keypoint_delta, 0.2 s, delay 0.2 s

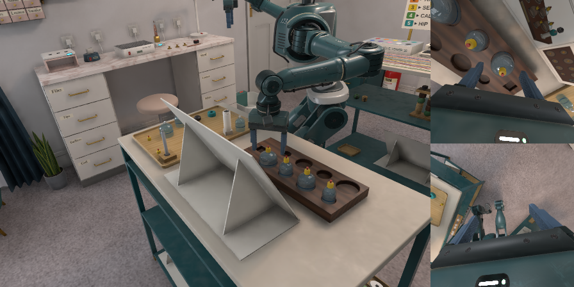R 61 221 1644, 0 100 0, 16 0 99, 110. L 123 470 761, 0 100 0, -92 0 40, 78. Base. Camera 558, -4 50 87, 100 9 0

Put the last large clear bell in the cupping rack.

R500500500 L495475502501501499501501499 B500500500
